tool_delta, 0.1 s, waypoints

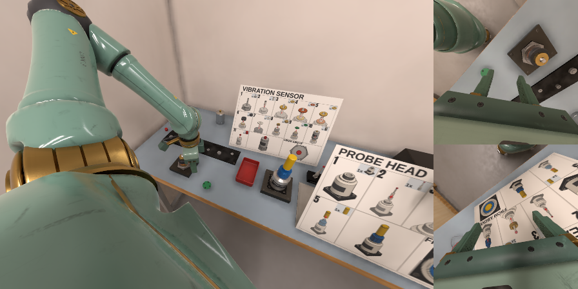R 516 295 80, 0 100 0, -71 0 71, 110. L -89 454 348, 0 100 1, -15 -1 99, 50. Base. Head 48 45. Camera 545, 0 71 71, 100 0 0

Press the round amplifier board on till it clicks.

R500500500 L492490506501500480500 B500500500 E499500
